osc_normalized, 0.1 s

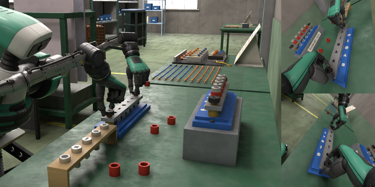R 530 -55 77, -2 0 -100, 23 97 -1, 13, tips 16 27 124, 17 65 125, 6 45 63, -10 43 56, -22 42 51. L 542 202 79, 0 -1 -100, -67 75 -1, 11, tips 20 -28 124, 16 -64 125, 7 -45 63, -10 -43 56, -22 -41 51. Base. Camera 913 -1015 410, -27 93 -26, 96 28 0

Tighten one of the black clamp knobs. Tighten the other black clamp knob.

[0.012, -0.005, 0.000, 0.000, 0.000, 0.000, 0.70, 0.002, -0.011, 0.000, -0.001, 0.009, 0.001, 0.000, 0.000, 0.000, 0.000, 0.000, 0.000, 0.000, 0.000, 0.000, 0.008, 0.010, 0.001, 0.000, 0.000, 0.000, 0.73, -0.002, 0.011, 0.001, 0.000, -0.007, 0.001, 0.000, 0.000, 0.000, 0.000, 0.000, 0.000, 0.000, 0.000, 0.000, 0.000, 0.000, 0.000]
